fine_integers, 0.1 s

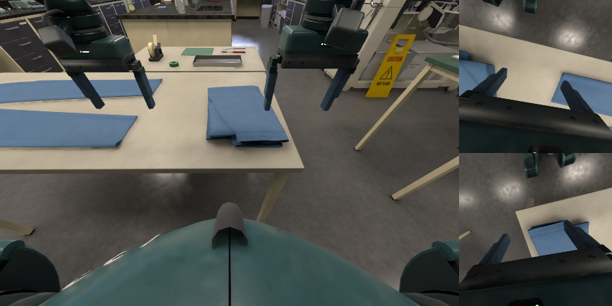R 393 -138 206, 0 0 -100, 0 100 0, 110. L 430 243 187, 0 0 -100, 0 100 0, 110. Base. Head 0 48. Camera 108 0 370, 67 0 -74, 0 -100 0
39345,-13792,20586,-2,-31414,-10,11000,43020,24255,18700,8,-31412,-5,11000,0,0,0,9,8377

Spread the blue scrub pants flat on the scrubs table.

39298,-13796,20577,-1,-31417,-5,11000,42970,24273,18729,7,-31416,0,11000,722,2336,0,12,8375
